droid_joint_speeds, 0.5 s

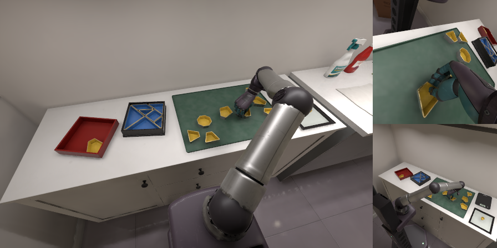R joints 51 61 30 52 -9 95 -142, 508 -317 28, 6 -13 -99, -39 91 -14, 6, tips 15 36 124, 24 57 125, 6 56 125, -10 40 66, -21 39 59. Torso joints 671. Base. Camera 17 134 652, 62 -15 -77, -23 -97 0

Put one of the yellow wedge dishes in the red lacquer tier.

[0.00, 0.00, 0.00, 0.00, 0.00, 0.00, 0.00, 1.00, 0.003, 0.028, -0.009, -0.002, -0.018, -0.005, -0.002, -0.017, -0.005, 0.000, -0.001, -0.003, -0.001, 0.000, -0.004, 0.000, 0.000, 0.000, 0.000]
